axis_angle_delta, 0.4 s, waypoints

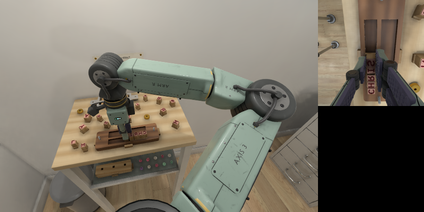R 563 45 57, -1 0 -100, 100 -1 -1, 15. Base. Camera 237 -16 476, 72 -14 -68, -19 -98 0

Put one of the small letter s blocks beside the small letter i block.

position: 0.0 0.0 -0.3; rotation: 0.07 -0.70 -0.71 0.2; gripper: 1.2
base: 0.0 0.0 0.0
